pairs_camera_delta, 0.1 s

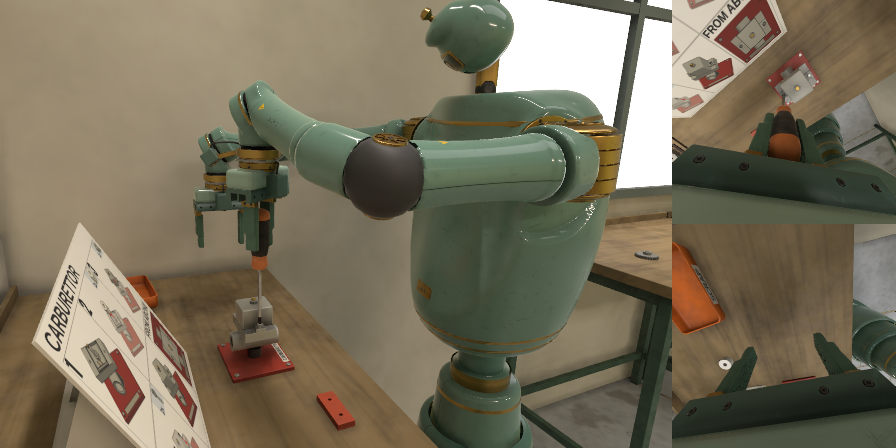R -262 36 1044, -3 97 24, 90 -7 43, 80. L -127 27 758, -3 97 23, 43 -20 88, 29. Base. Camera 444, 3 -97 -23

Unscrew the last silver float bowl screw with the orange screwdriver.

R: position x=-1 y=+0 z=+0 | L: position x=-1 y=+3 z=+1 rotation rx=+0.7 ry=-27.6 rz=-7.2 grip=-29 | base forward=+0 left=+0 turn_left=+0.0
